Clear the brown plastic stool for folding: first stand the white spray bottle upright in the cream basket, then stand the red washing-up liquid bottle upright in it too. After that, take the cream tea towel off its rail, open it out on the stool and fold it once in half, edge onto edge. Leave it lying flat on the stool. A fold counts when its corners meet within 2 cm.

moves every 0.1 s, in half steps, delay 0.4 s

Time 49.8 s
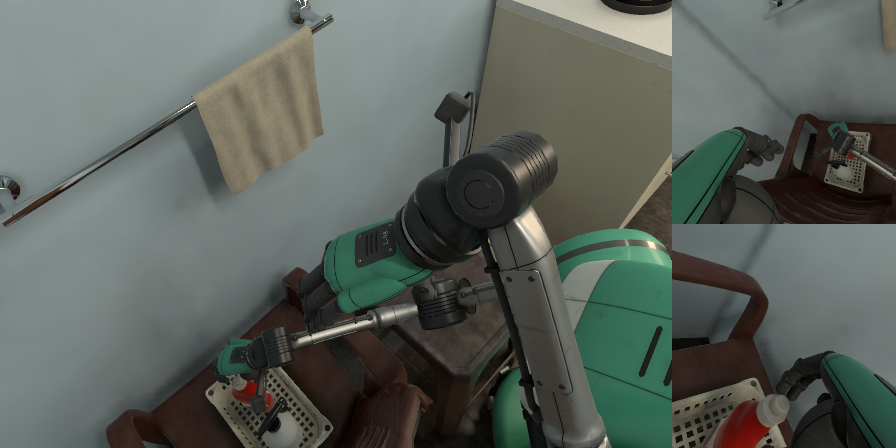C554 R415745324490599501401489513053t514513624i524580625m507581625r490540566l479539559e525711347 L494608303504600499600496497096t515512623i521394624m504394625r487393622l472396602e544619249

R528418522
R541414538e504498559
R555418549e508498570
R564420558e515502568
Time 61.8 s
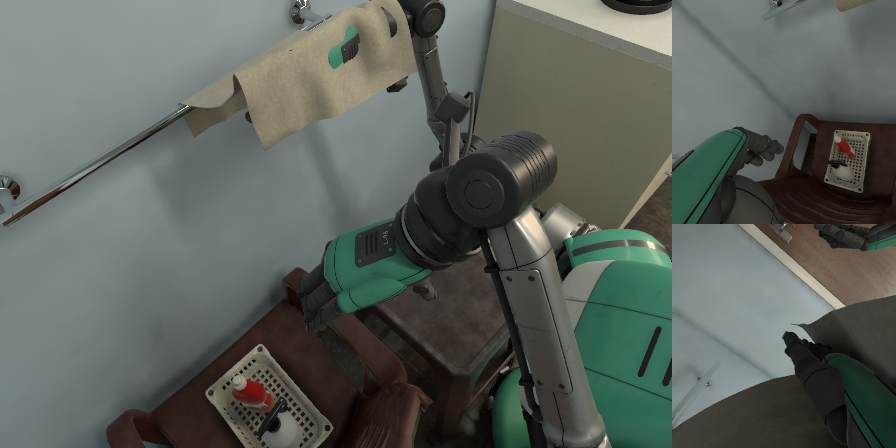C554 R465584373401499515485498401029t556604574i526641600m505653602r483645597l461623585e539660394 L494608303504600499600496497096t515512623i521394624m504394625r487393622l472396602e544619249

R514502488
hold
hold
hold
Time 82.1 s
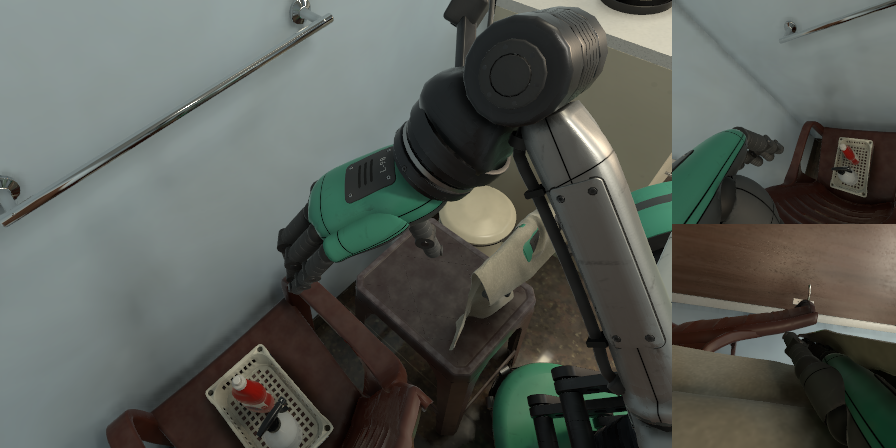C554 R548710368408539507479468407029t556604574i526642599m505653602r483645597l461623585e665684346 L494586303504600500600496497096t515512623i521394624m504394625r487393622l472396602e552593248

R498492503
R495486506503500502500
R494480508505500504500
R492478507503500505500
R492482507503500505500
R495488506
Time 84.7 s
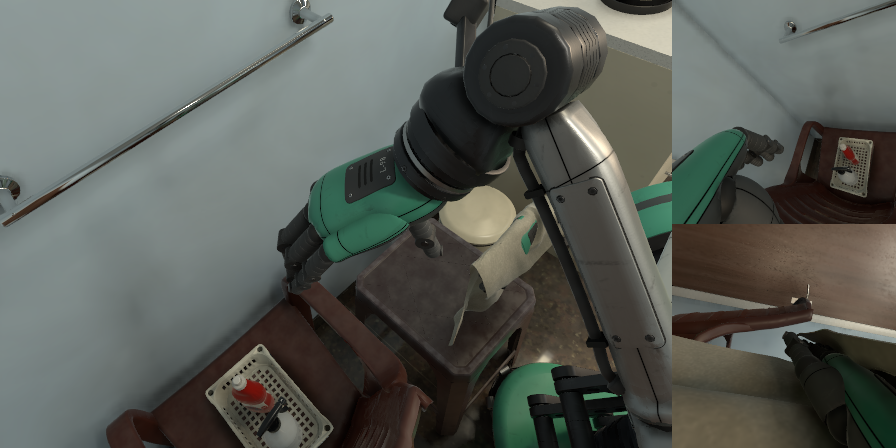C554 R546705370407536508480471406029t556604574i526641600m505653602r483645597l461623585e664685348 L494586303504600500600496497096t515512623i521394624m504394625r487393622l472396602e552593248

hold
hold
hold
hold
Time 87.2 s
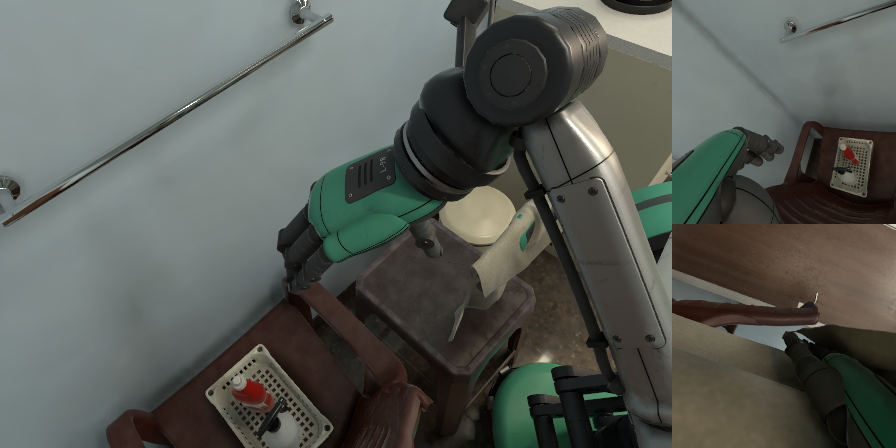C554 R543702373404523512484485402029t556604574i526641600m505653602r483645597l461623585e662689348 L494587303504600500600496497096t515512623i521394624m504394625r487393622l472396602e552593249

hold
hold
hold
hold
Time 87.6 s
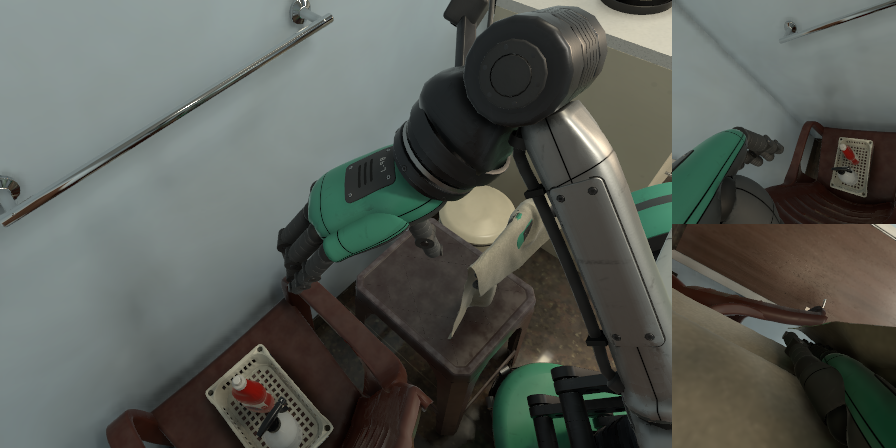C554 R542701375403517514484493401029t556604574i526641600m505653602r483645597l461623585e661690348 L494586303504600500600496497096t515512623i521394624m504394625r487393622l472396602e552593249

hold
hold
hold
hold
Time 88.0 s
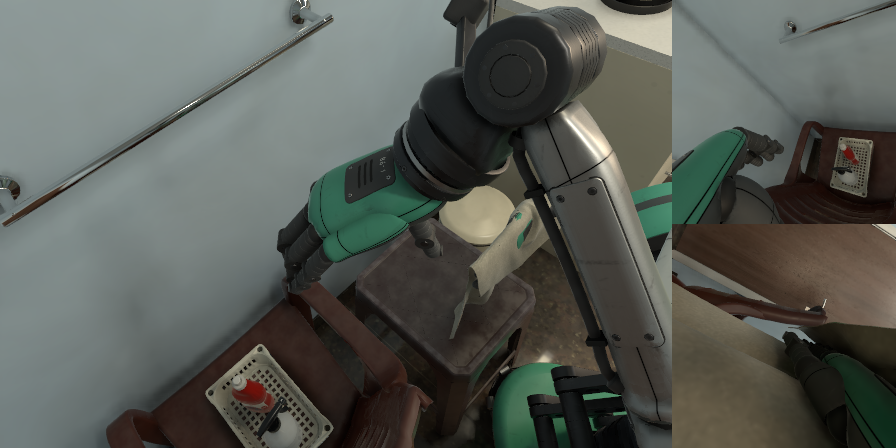C554 R542701375403518514484493402029t556604574i526641600m505653602r483645597l461623585e661690348 L494586303504600500600496497096t515512623i521394624m504394625r487393622l472396602e552593249

hold
hold
hold
hold
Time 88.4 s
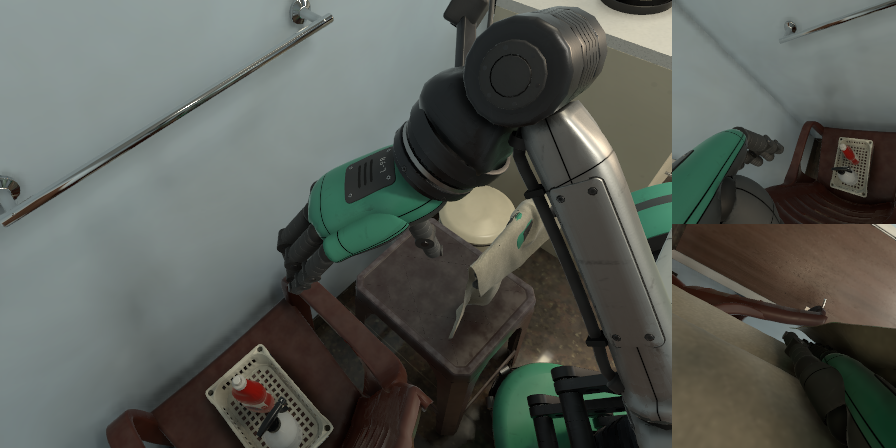C554 R542701375403518514484493402029t556604574i526641600m505653602r483645597l461623585e661690348 L494586303504600500600496497096t515512623i521394624m504394625r487393622l472396602e552593249

hold
hold
hold
hold
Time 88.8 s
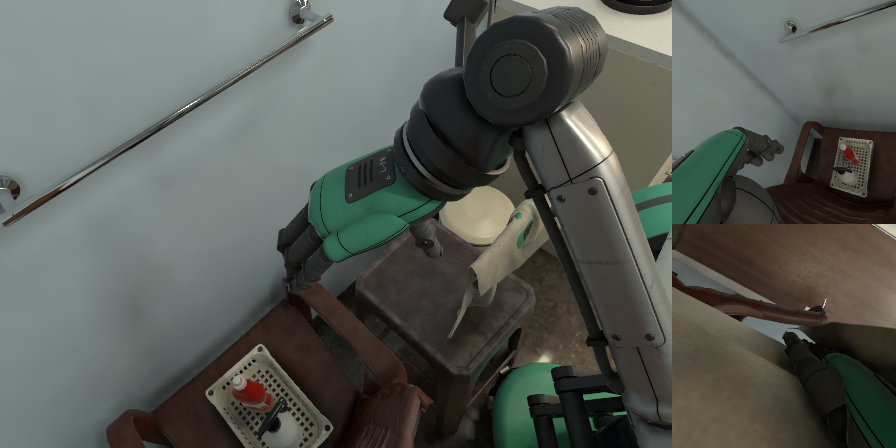C554 R542701375403518514484493402029t556604574i526641600m505653602r483645597l461623585e661690348 L494586303504600500600496497096t515512623i521394624m504394625r487393622l472396602e552593249

hold
hold
hold
R500508500498500499500
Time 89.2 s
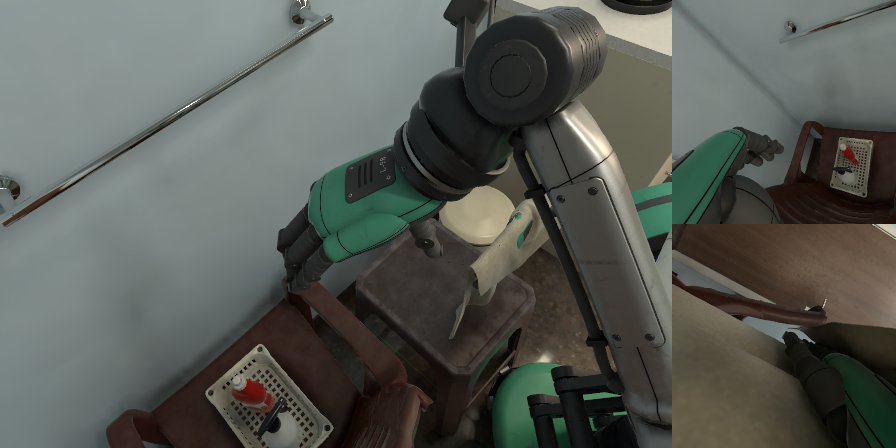C554 R542701375403518514484493402029t556604574i526641600m505653602r483645597l461623585e661690348 L494586303504600500600496497096t515512623i521394624m504394625r487393622l472396602e552593249

R499518502497500498500
R493530509491500493500
R482540519486502486500
R467544535481502479500
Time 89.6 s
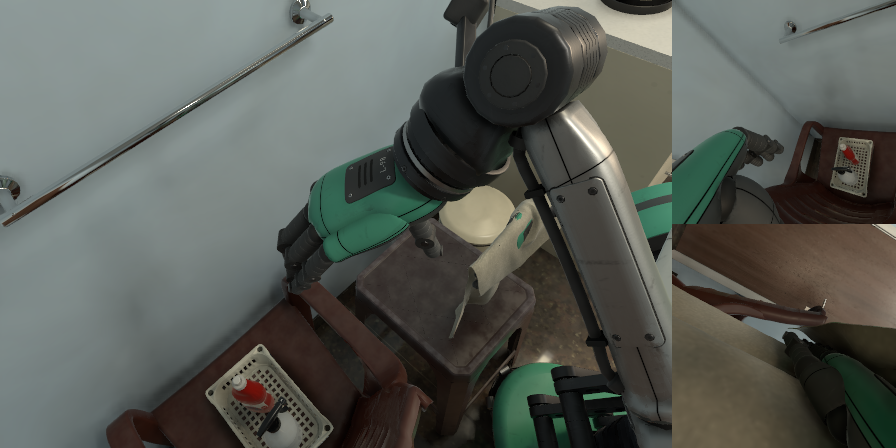C554 R542701375403518514484493402029t556604574i526642600m505653602r483645597l461623585e661690348 L494586303504600500600496497096t515512623i521394624m504394625r487393622l472396602e552593249

R455544546476502476500e466512588
R450546553474502474500e458510594
R450548553474502474500
R452552551476502476500
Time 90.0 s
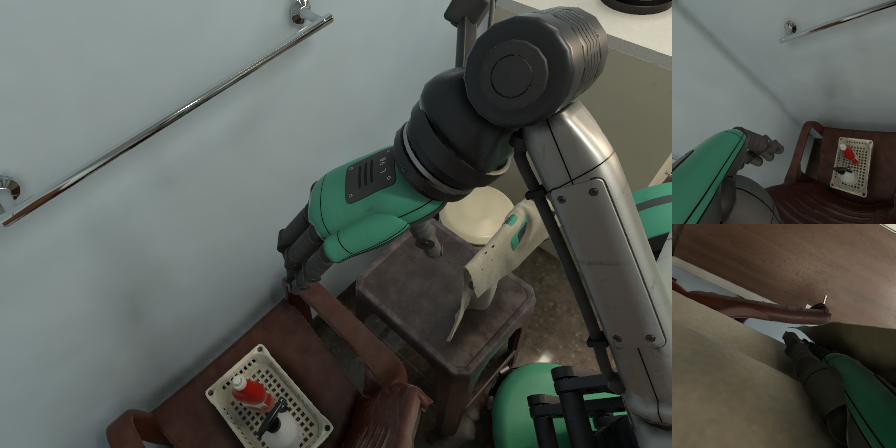C554 R539709378404525513483486403029t556604574i526642600m505653602r483645597l461623585e658693355 L494586303504600500600496497096t515512623i521394624m504394625r487393622l472396602e552593249

R453554549477502477500
R458558546481502479500
R461560543481502479500e445506550
R463562540482502481500e444506545
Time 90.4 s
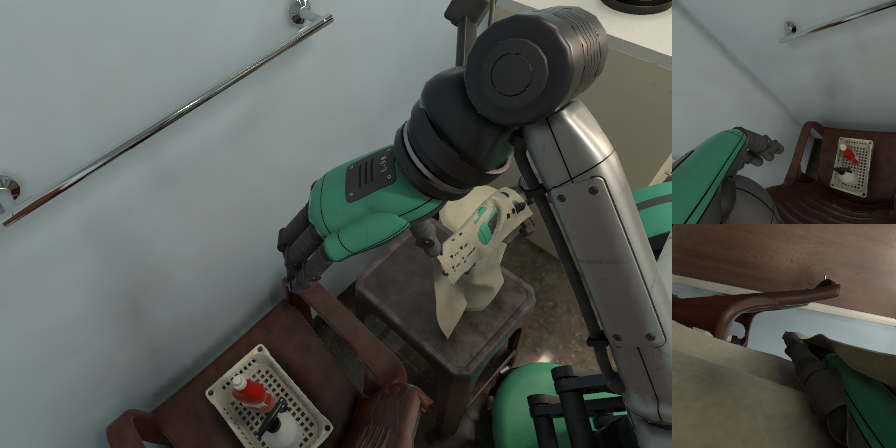C554 R529719389410543507478471407029t556604574i526642599m505653602r483645597l461623585e648696374 L494586303504600500600496497096t515512623i521394624m504394625r487393622l472396602e552593248

R466564537482502481500e442508538
R468566533481502479500e441510529
R469566532479502481500i501502497e438510527
R475568528478502480500e434510522
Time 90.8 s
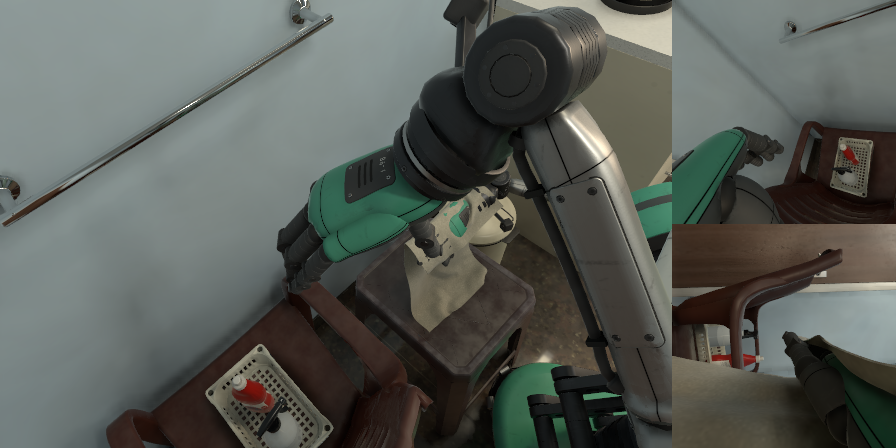C554 R522731397417555501473462412029t556604574i526642599m505653602r483645597l461623585e639698382 L494586303504600500600496497096t515512623i521394624m504394625r487393622l472396602e552593248

R477570525476502478500e431510516
R478570521476502476500e426510513
R481570518476502476500e421510509
R486568514474502474500e419508505
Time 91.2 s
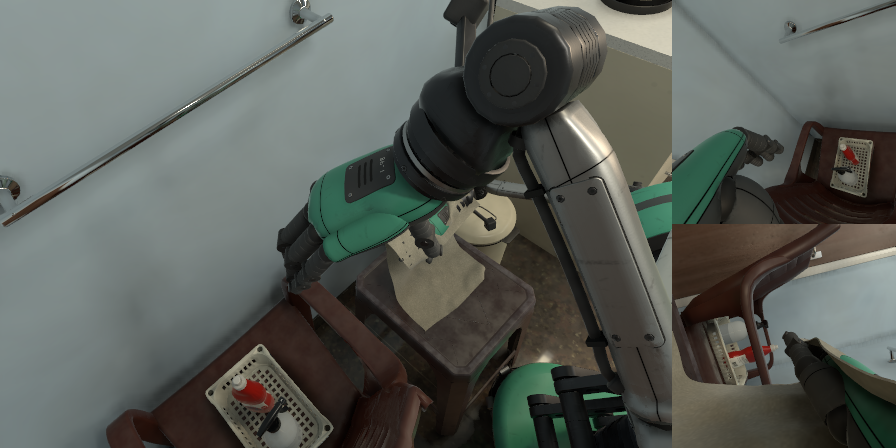C554 R515745404425565493467453418029t556604574i526642599m505653602r483645597l461623585e626700390 L494586303504600500600496497096t515512623i521394624m504394625r487393622l472396602e552593248

R491562511474502474500e416504500
R495550506481502479500
R496532505488502486500
R500518503495502491500
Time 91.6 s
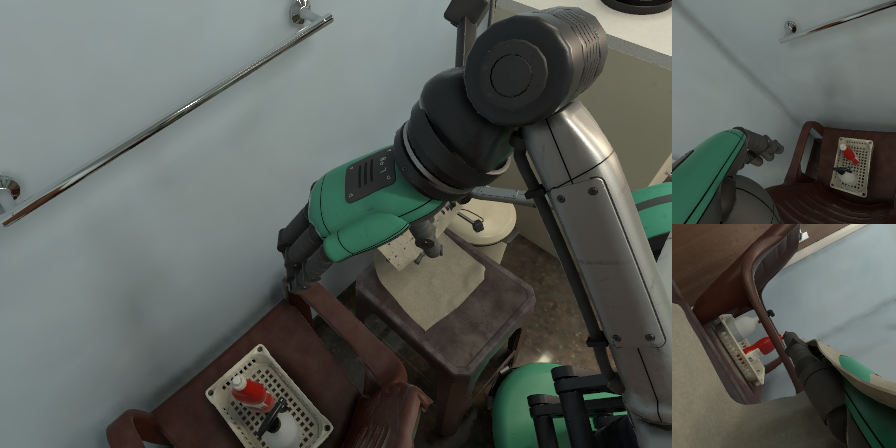C554 R511760408436574481458445428029t556604574i527641600m505653602r483645597l461623585e610702393 L494587303504600500600496497096t515512623i521394624m504394625r487393622l472396602e552593248

hold
hold
hold
hold
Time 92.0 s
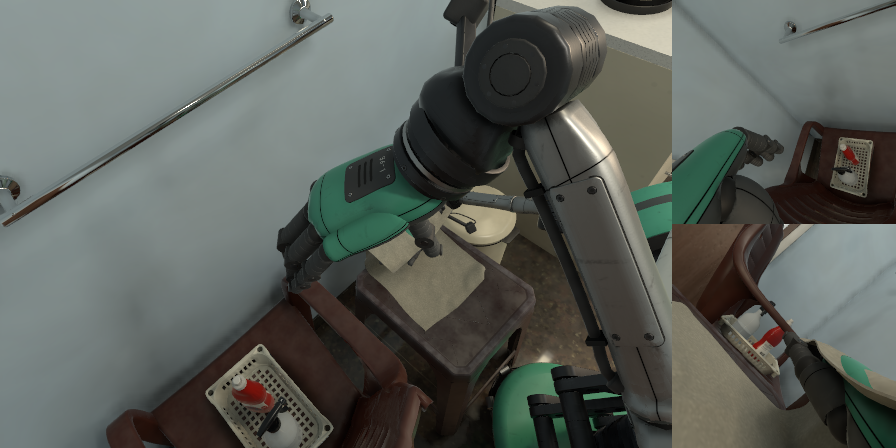C554 R510771409446578469449441437029t556604574i527641600m505653602r483645597l461623585e595703393 L494586303504600500600496497096t515512623i521394624m504394625r487393622l472396602e552593248

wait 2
R501498498
R502490497503500505500
R506480492508498509500
R514464486514498514500
R521448481521500519500
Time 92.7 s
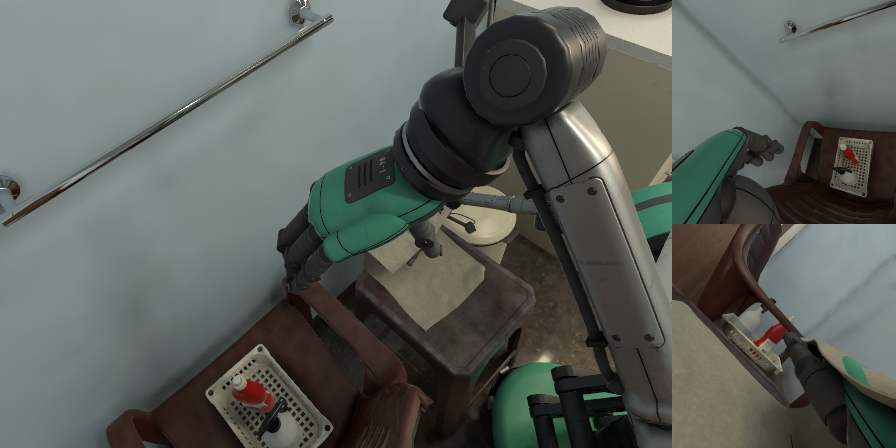C554 R510772409447579469448441438029t556604574i527641600m505653602r483645597l461623585e595703393 L494586303504600500600496497096t515512623i521394624m504394625r487393622l472396602e552593248

R528438471524500524500e605490497
R532432467526498526500
R537430460526498526500
R541428458526498526500
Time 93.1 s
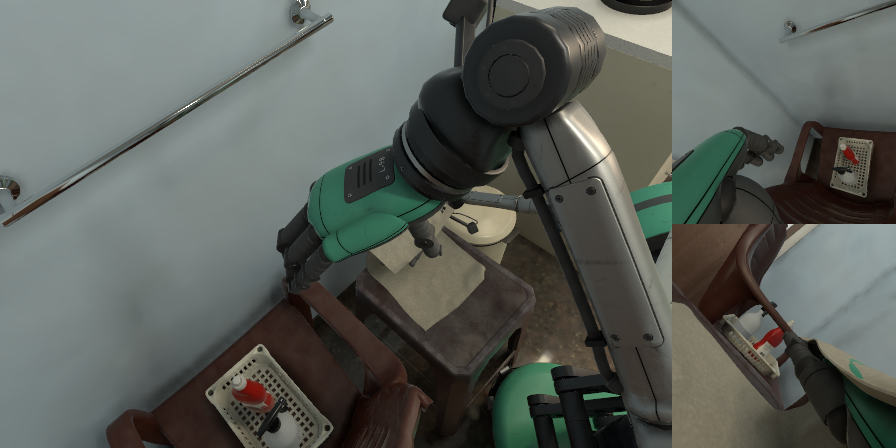C554 R512766408442577475453443433029t556604574i527641600m505653602r483645597l461623585e608703392 L494587303504600500600496497096t515512623i521394624m504394625r487393622l472396602e552593248

R543428455524498524500
R542430457524496522500e579480465
R542432457521498519500e571476465
R542434457516498518500e565478460
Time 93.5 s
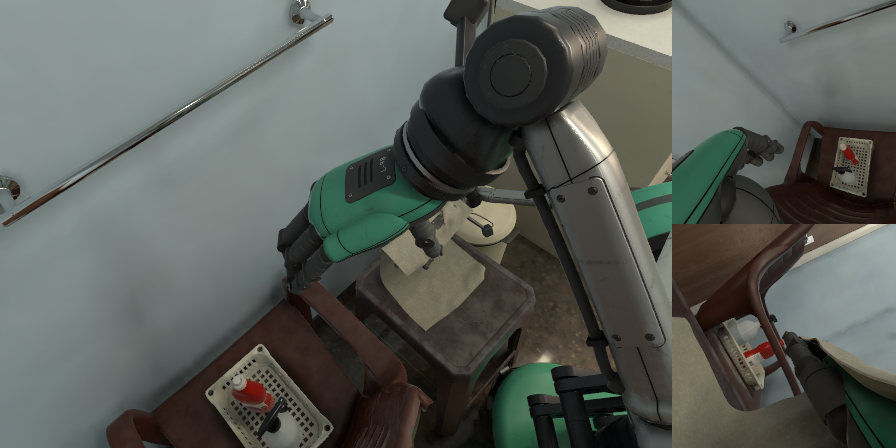C554 R517754402431571487461449424029t556604574i527641600m505653602r483645597l461623585e624701390 L494586303504600500600496497096t515512623i521394624m504394625r487393622l472396602e552593248

R539434457516498518500e560480453
R539436457515498517500e555482450
R538440459513498516500e549480452
R537448463512498514500e545480454
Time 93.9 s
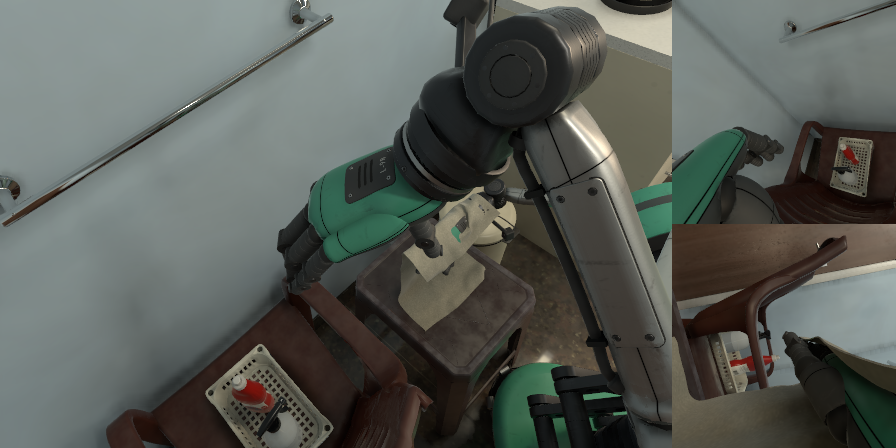C554 R526739393421562498469458415029t556604574i527641600m505653602r483645597l461623585e641696382 L494586303504600500600496497096t515512623i521394624m504394625r487393622l472396602e552593248

R531454468511498512500
R525462472510498510500
R519470479507498508500
R514482486503500505500
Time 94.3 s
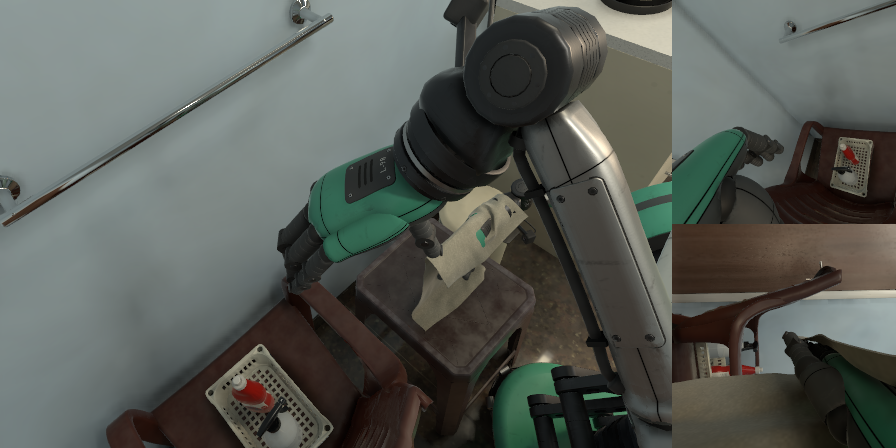C554 R534724384414551505474466410029t556604574i527641600m505653602r483645597l461623585e655690370 L494586303504600500600496497096t515512623i521394624m504394625r487393622l472396602e552593248

R506490492
hold
hold
hold
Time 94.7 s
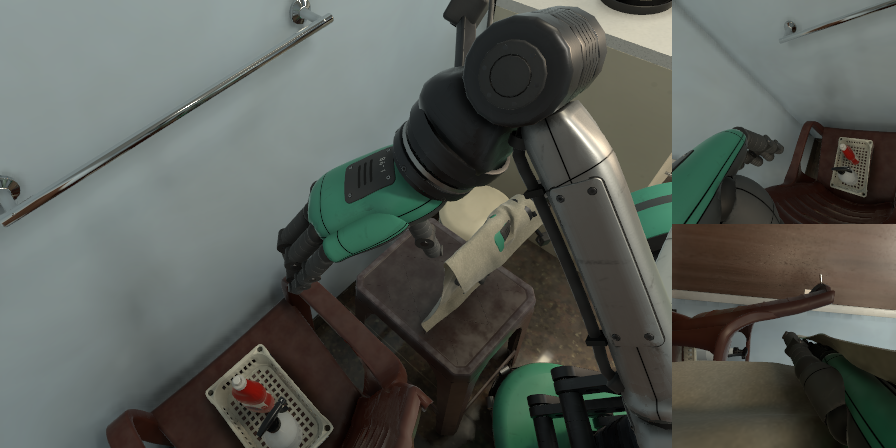C554 R539717378411545507477470407029t556604574i527641600m505653602r483645597l461623585e660688363 L494586303504600500600496497096t515512623i521394624m504394625r487393622l472396602e552593249

hold
hold
hold
R502494501e494516482 L503494500e503494500
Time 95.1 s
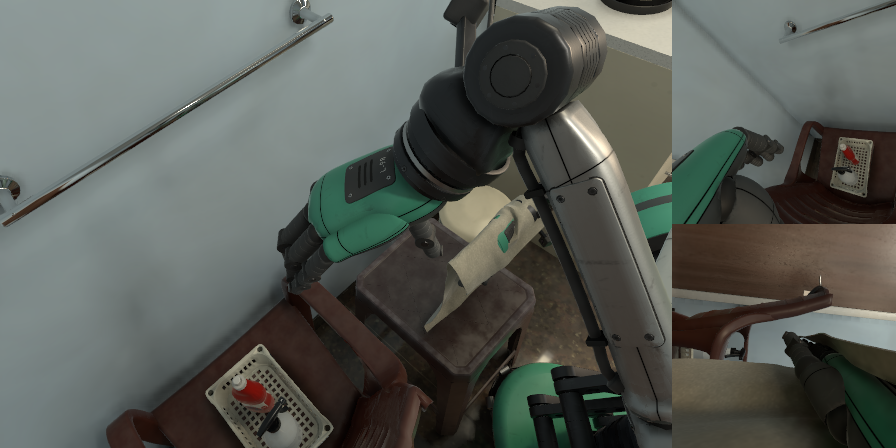C554 R539716378411545508477470407029t556604574i527641600m505653602r483645597l461623585e660688362 L494586303504600500600496497096t515512623i521394624m504394625r487393622l472396602e552593249

R502480501502500501500e470550438 L506478499e508478499
R500466500e452560416 L508462499e514462501
R501462498500500500500e449540426 L506458499e514456501
R501474498e459518452 L497474500e507468501
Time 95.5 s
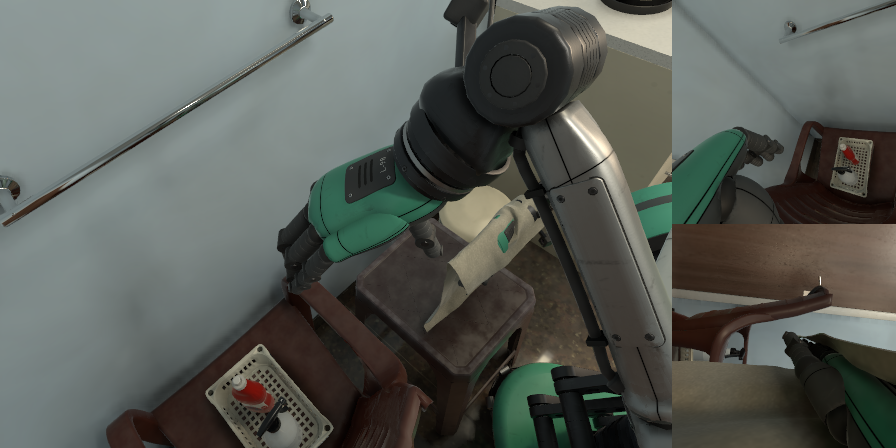C554 R539716378411545508477470407029t556604574i527641600m505653602r483645597l461623585e660689361 L494586303504600500600496497096t515512623i521394624m504394625r487393622l472396602e552593249

R500492500500500497500e471514469 L489494501
Re484510488
hold
hold
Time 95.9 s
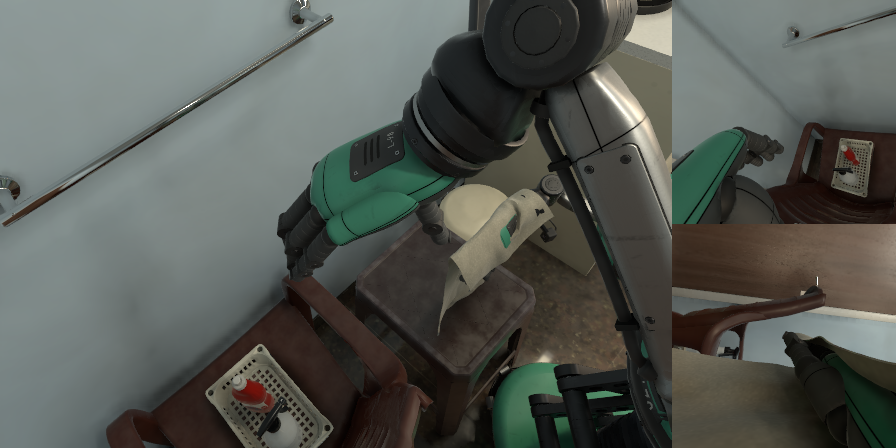C554 R540709378410543508478471407029t556604574i527641600m505653602r483645597l461623585e650697346 L495579303503600500600497496096t515512623i521394624m504394625r487393622l472396602e555585249

L506498499
hold
hold
hold
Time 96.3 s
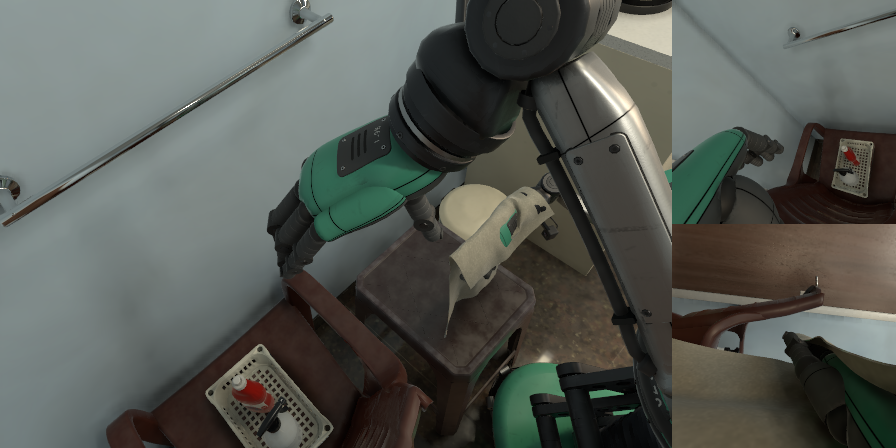C554 R539709378411545508478471407029t556604574i527641600m505653602r483645597l461623585e648699345 L493580303504600500600496497096t515512623i521394624m504394625r487393622l472396602e554585250

hold
hold
hold
hold
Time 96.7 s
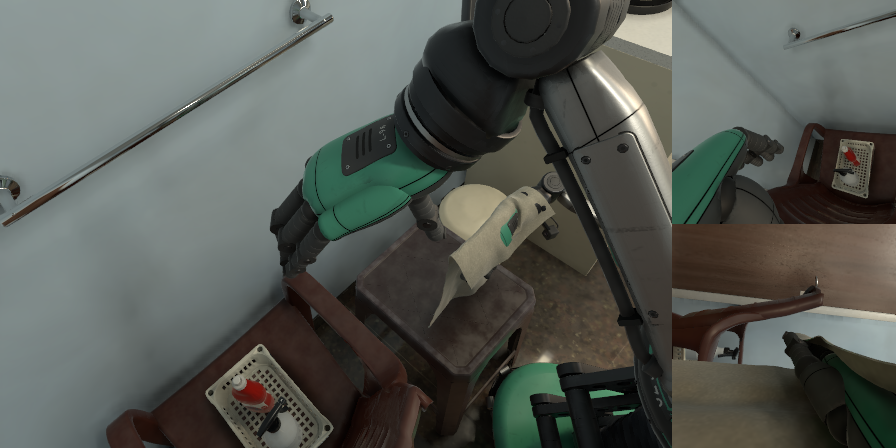C554 R540709378411545508477471407029t556604574i527641600m505653602r483645597l461623585e648699345 L494580303504600500600496497096t515512623i521394624m504394625r487393622l472396602e554585249

hold
hold
hold
R505500494
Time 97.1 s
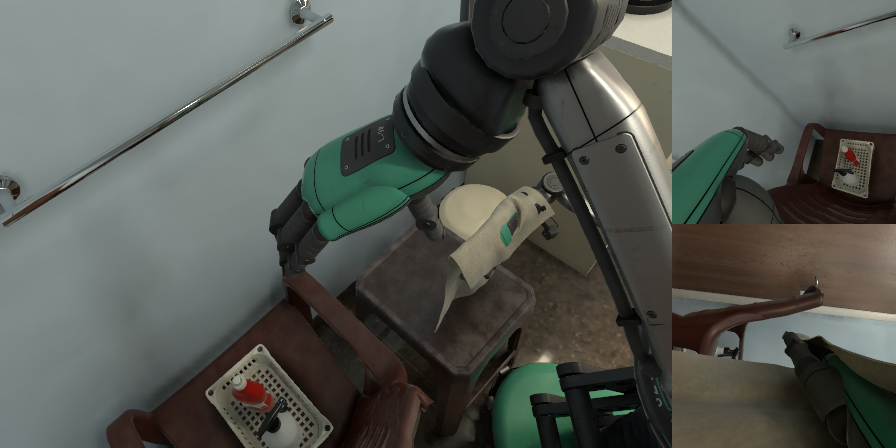C554 R540709378411545508477471407029t556604574i527642600m505653602r483645597l461623585e648699345 L494580303504600500600496497096t515512623i521394624m504394625r487393622l472396602e554585249

R513500487e519484495
R522500479e535470495
R527500473e543462494
R529500470e543458491
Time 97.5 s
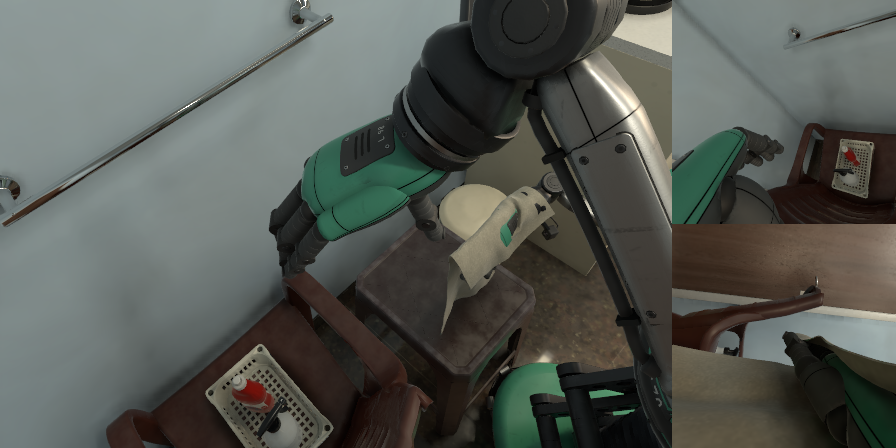C554 R540709378411545508477471407029t556604574i527642599m505653602r483645597l461623585e648699345 L494580303504600500600496497096t515512623i521394624m504394625r487393622l472396602e554585249

R529500470e542456490
R529500470e540452491
R529502470e537452491
R529500470e535450492
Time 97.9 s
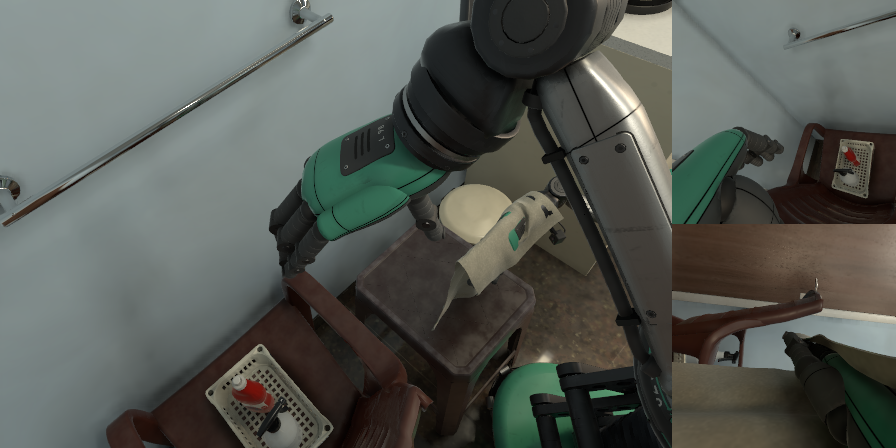C554 R544709373411545508477471407029t556604574i527642599m505653602r483645597l461623585e657691342 L494580303504600500600496497096t515512623i521394624m504394625r487393622l472396602e554585249

R528500471e530452491
R523500477e525458494
R517500482e517470498
R509500492
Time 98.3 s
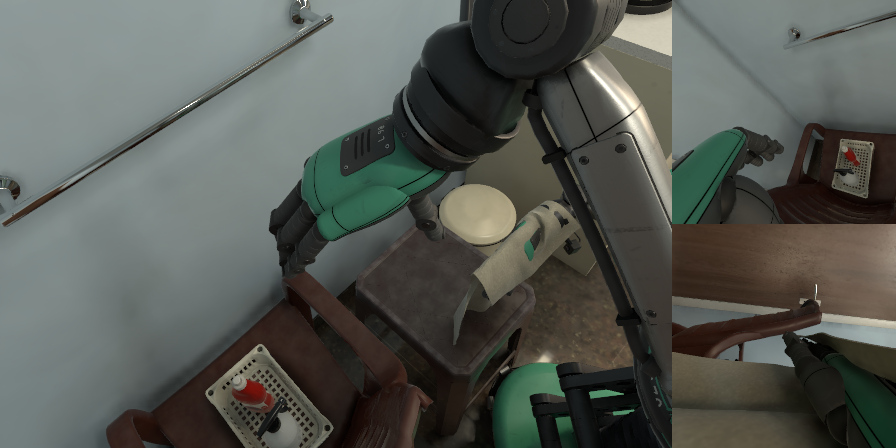C554 R550710367411545508477471407029t556604574i527642599m505653602r483645597l461623585e665681340 L494580303504600500600496497096t515512623i521394624m504394625r487393622l472396602e554585249

hold
R500498500
hold
hold
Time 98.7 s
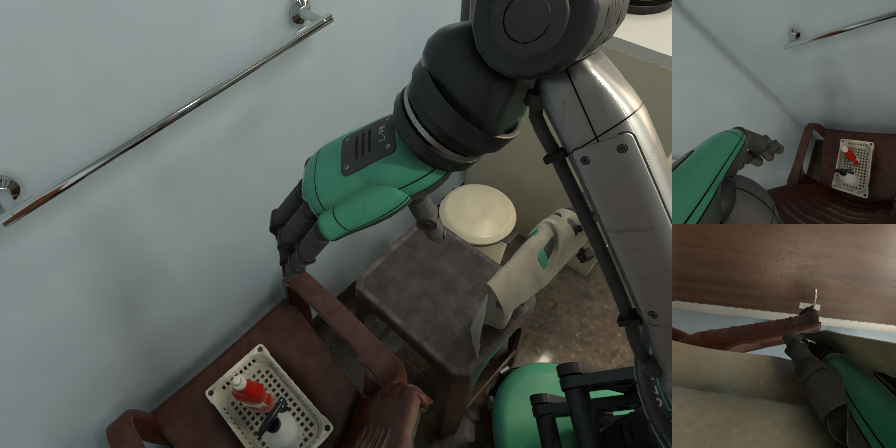C554 R554710362411545508477471407029t556604574i527642599m505653602r483645597l461623585e669675339 L494580303504600500600496497096t515512623i521394624m504394625r487393622l472396602e554585249

hold
hold
hold
hold
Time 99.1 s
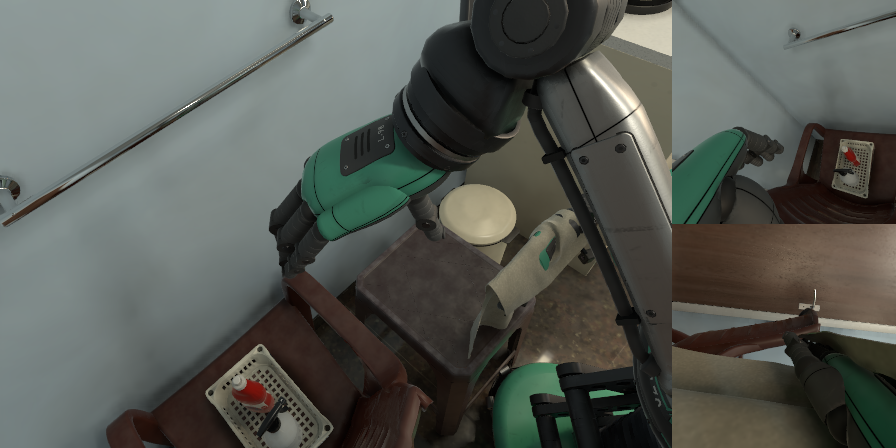C554 R554710362411545508477471407029t556604574i527642599m505653602r483645597l461623585e669675339 L494580303504600500600496497096t515512623i521394624m504394625r487393622l472396602e554585249

hold
hold
hold
hold
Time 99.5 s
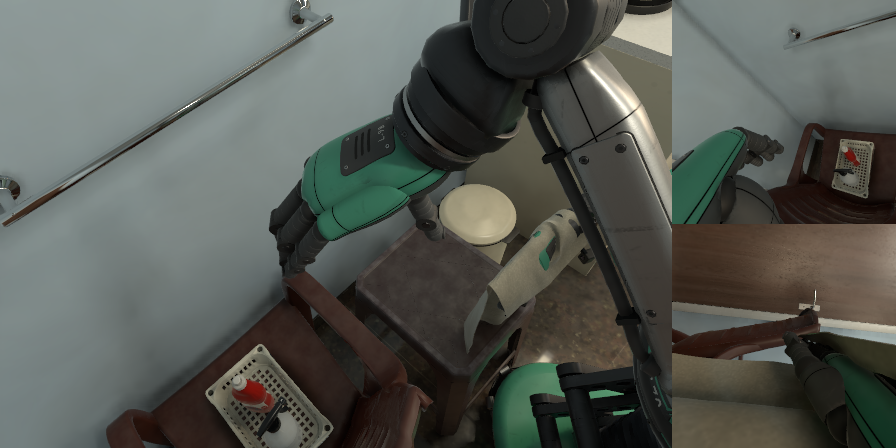C554 R554710362411545508478471407029t556604574i527642599m505653602r483645597l461623585e669675339 L494580303504600500600496497096t515512623i521394624m504394625r487393622l472396602e554585249

Ri500502497
hold
hold
hold
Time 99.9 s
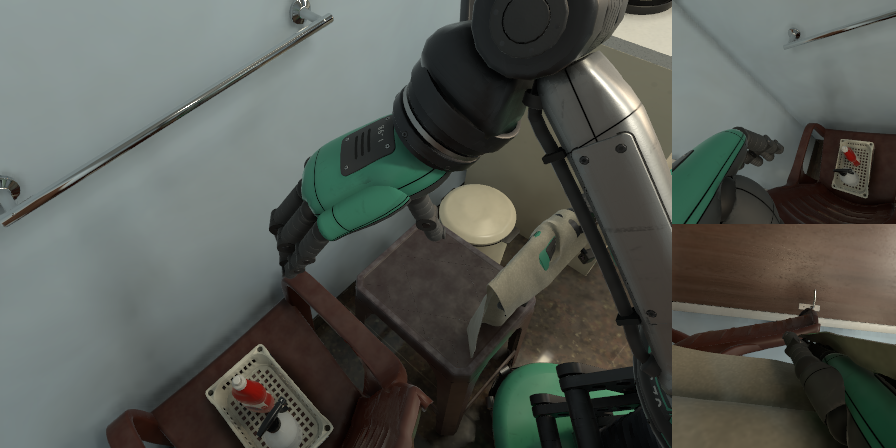C554 R554710362411545508478471407029t556604574i527642599m505653602r483645597l461623585e669675339 L494580303504600500600496497096t515512623i521394624m504394625r487393622l472396602e554585249

hold
hold
hold
hold
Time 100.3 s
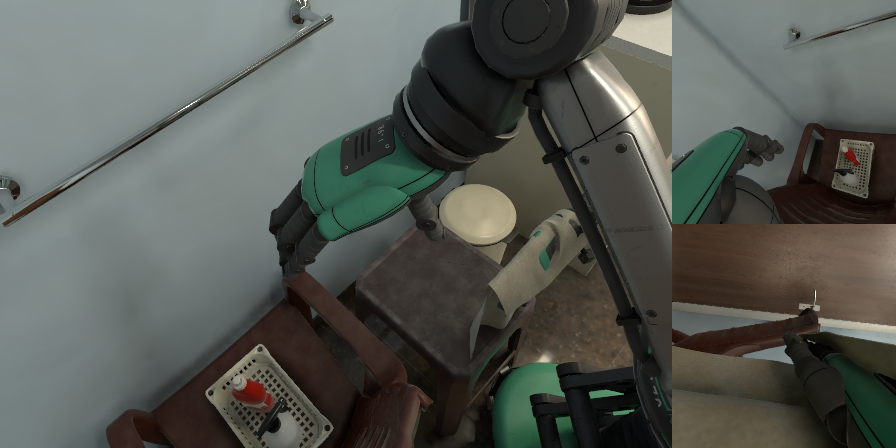C554 R554710362411545508478471407029t556604574i527641600m505653602r483645597l461623585e669675339 L494580303504600500600496497096t515512623i521394624m504394625r487393622l472396602e554585249

hold
hold
hold
hold
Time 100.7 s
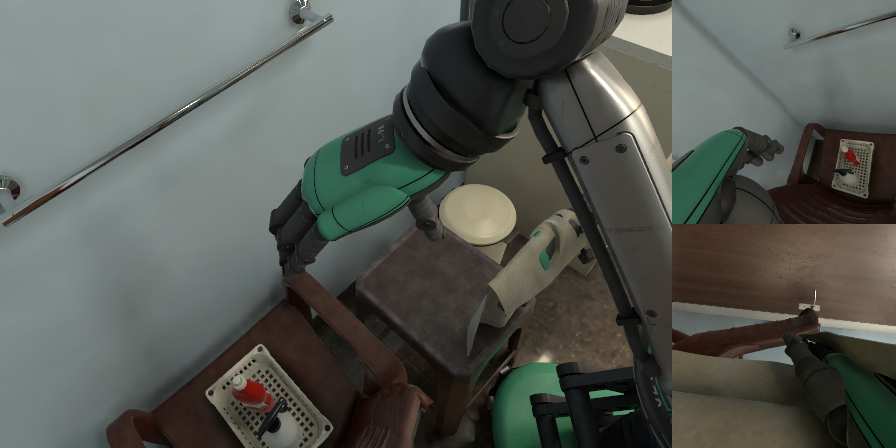C554 R554710362411545508478471407029t556604574i527641600m505653602r483645597l461623585e669675339 L494580303504600500600496497096t515512623i521394624m504394625r487393622l472396602e554585249

hold
hold
hold
hold
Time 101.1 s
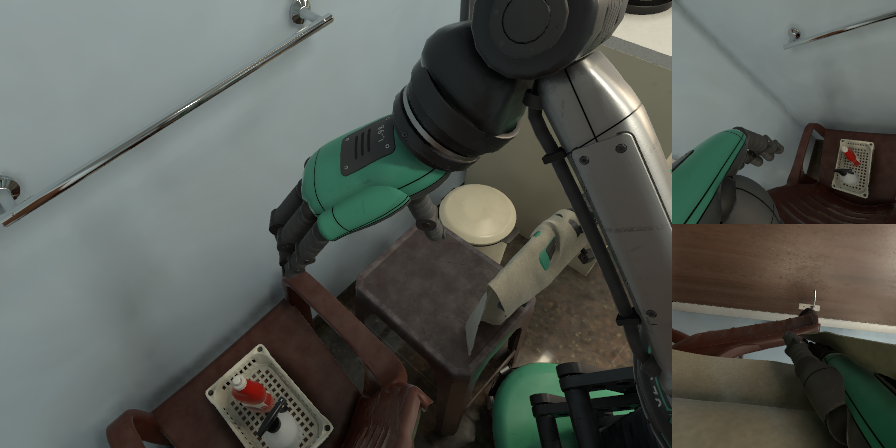C554 R554710362411545508478471407029t556604574i527641600m505653602r483645597l461623585e669675339 L494580303504600500600496497096t515512623i521394624m504394625r487393622l472396602e554585249

hold
hold
hold
hold
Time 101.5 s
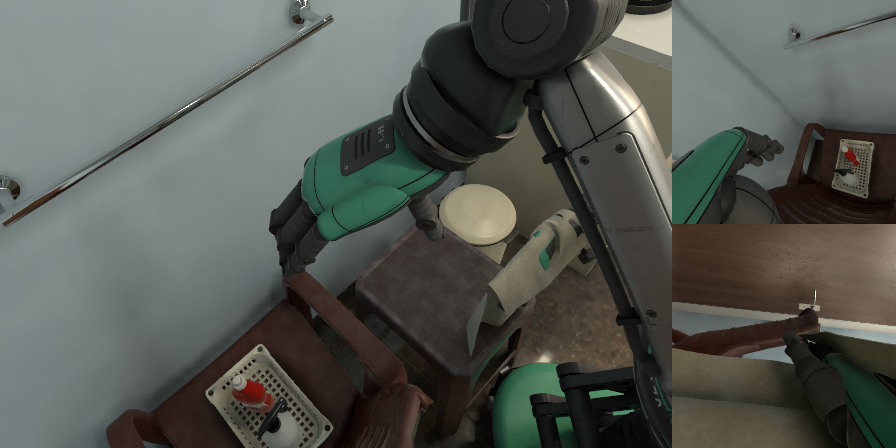C554 R554710362411545508478471407029t556604574i527641600m505653602r483645597l461623585e669675339 L494580303504600500600496497096t515512623i521394624m504394625r487393622l472396602e554585249

hold
hold
hold
hold
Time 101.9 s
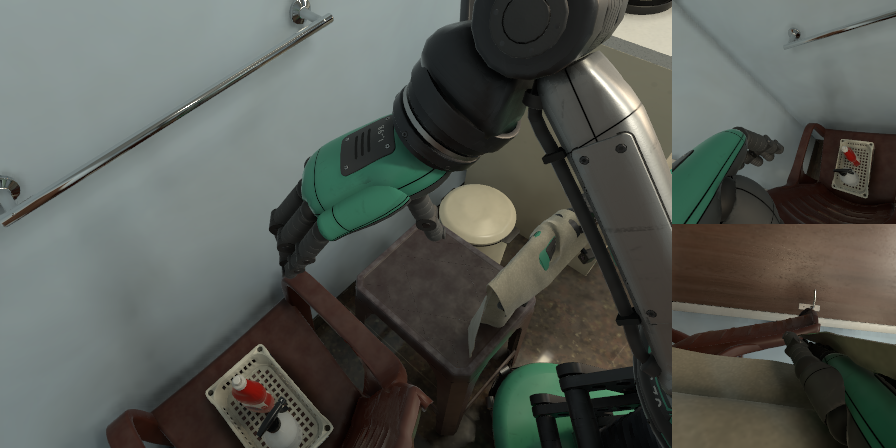C554 R554710362411545508478471407029t556604574i527641600m505653602r483645597l461623585e669675339 L494580303504600500600496497096t515512623i521394624m504394625r487393622l472396602e554585249

hold
hold
hold
R502496504e504492511
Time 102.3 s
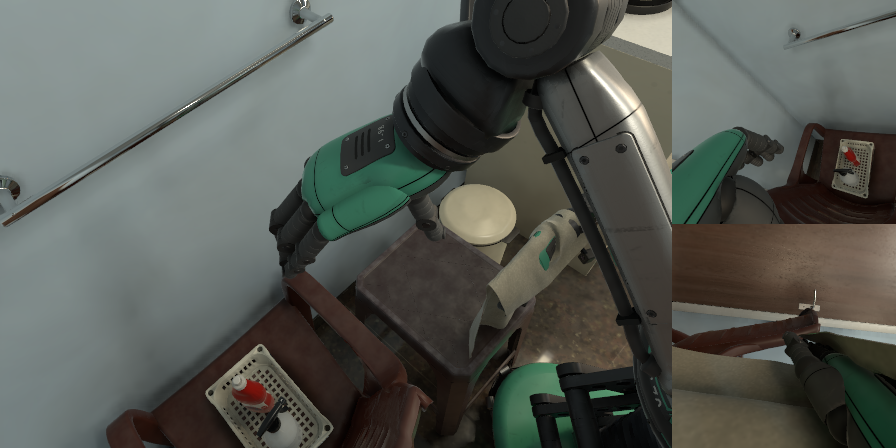C554 R554710362411545508478471407029t556604574i527641600m505653602r483645597l461623585e669675339 L494580303504600500600496497096t515512623i521394624m504394625r487393622l472396602e554585249

R504492511e508486519
R508486522501500498500e512476533
R513484531
R520486536501500498500
R523490539
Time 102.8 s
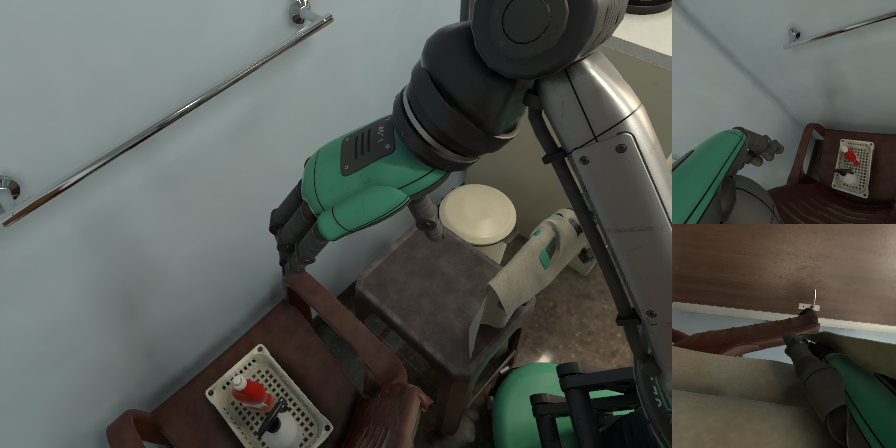C554 R555709363411545508478471407029t556604574i527641600m505653602r483645597l461623585e669673341 L494579303504600500600496497096t515512623i521394624m504394625r487393622l472396602e554585249

R529494538
R531498538
R530500536e502492507
R527500534
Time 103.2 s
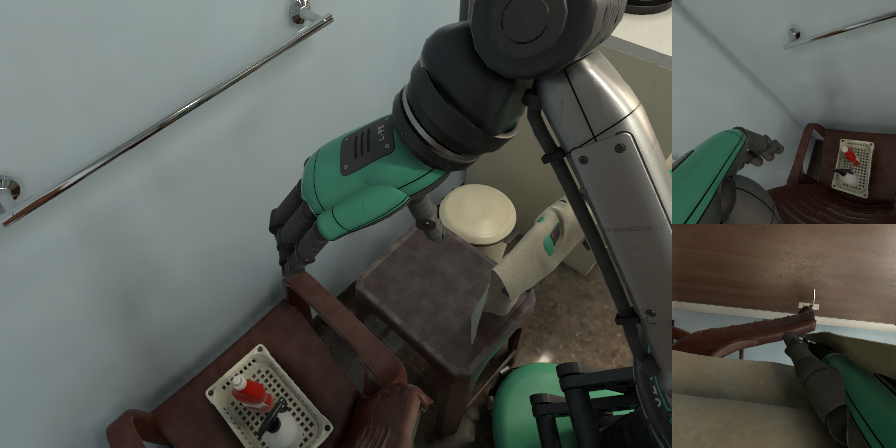C554 R559706370411546508477472407029t556604574i527641600m505653602r483645597l461623585e671670344 L494580303504600500600496497096t515512623i521394624m504394625r487393622l472396602e554585249

R521500525
R515498517
hold
hold
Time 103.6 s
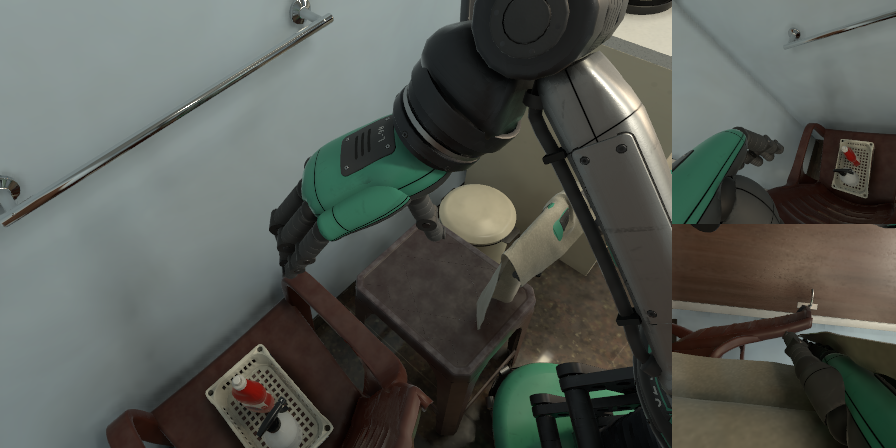C554 R565706377411546508477472407029t556604574i527641600m505653602r483645597l461623585e671669345 L494580303504600500600496497096t515512623i521394624m504394625r487393622l472396602e554585249

hold
hold
hold
hold
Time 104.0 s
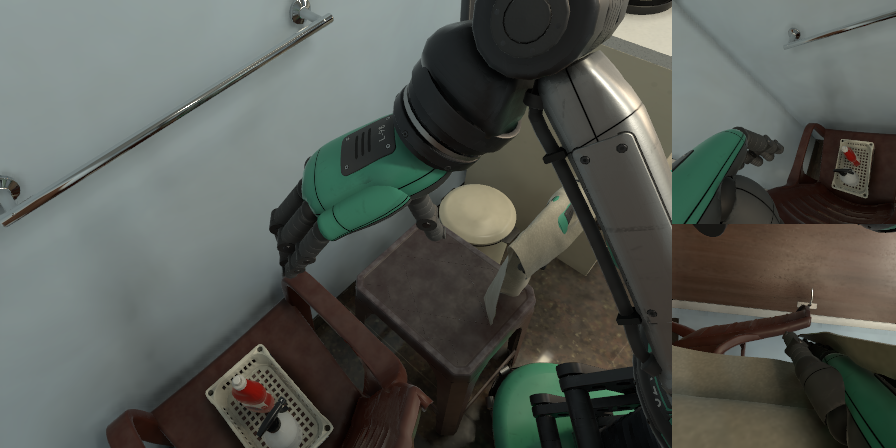C554 R567706380411546508477472407029t556604574i527642600m505653602r483645597l461623585e671669345 L494579303504600500600496497096t515512623i521394624m504394625r487393622l472396602e554585250

hold
hold
hold
hold
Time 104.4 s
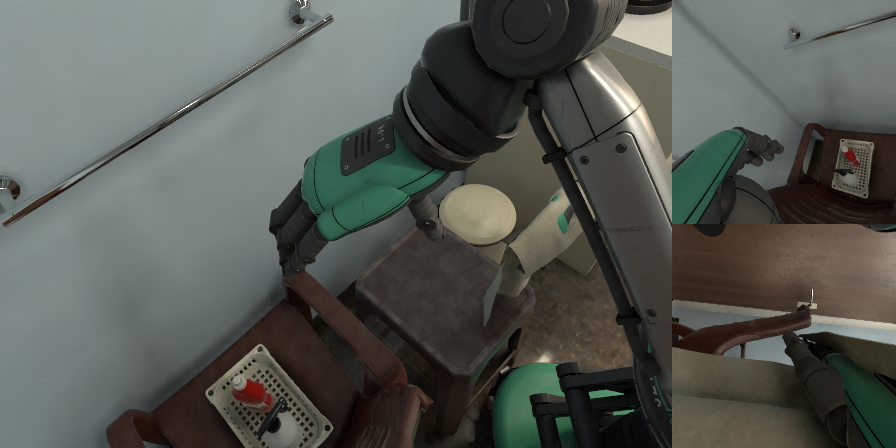C554 R567706380411546508477472407029t556604574i527642600m505653602r483645597l461623585e671669345 L494580303504600500600496497096t515512623i521394624m504394625r487393622l472396602e554585250

hold
hold
hold
hold
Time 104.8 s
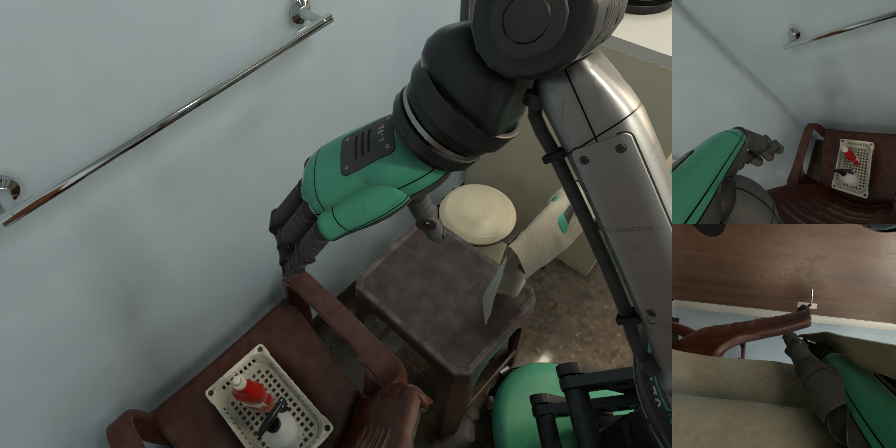C554 R567706380411546508477472407029t556604574i527642599m505653602r483645597l461623585e672669345 L494580303504600500600496497096t515512623i521394624m504394625r487393622l472396602e554585250

hold
hold
hold
hold
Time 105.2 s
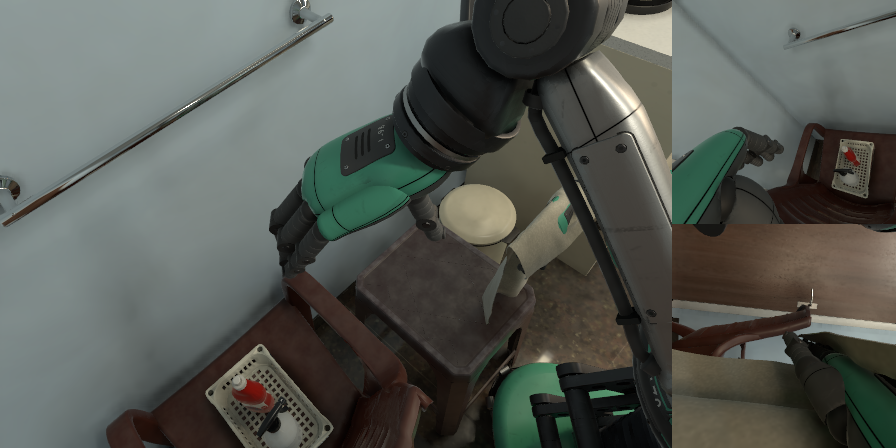C554 R567706380411546508477472407029t556604574i527642599m505653602r483645597l461623585e672669345 L494580303504600500600496497096t515512623i521394624m504394625r487393622l472396602e554585250

hold
hold
hold
hold
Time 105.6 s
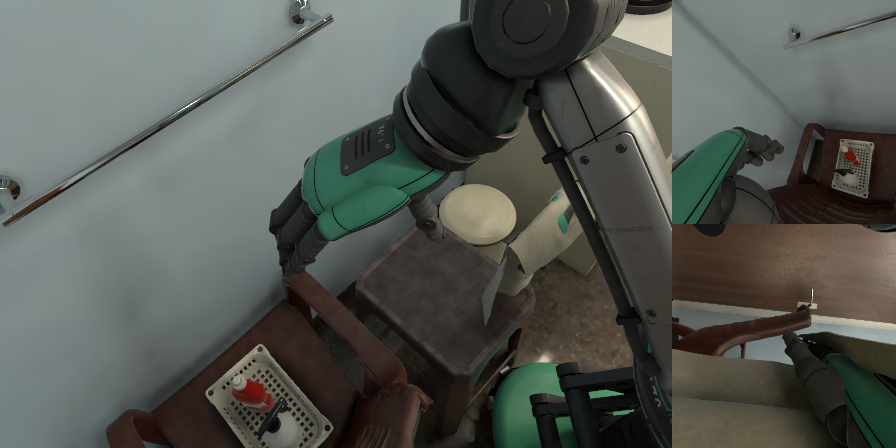C554 R567706380411546508477472407029t556604574i527642599m505653602r483645597l461623585e672669345 L494580303504600500600496497096t515512623i521394624m504394625r487393622l472396602e554585250

hold
hold
hold
hold
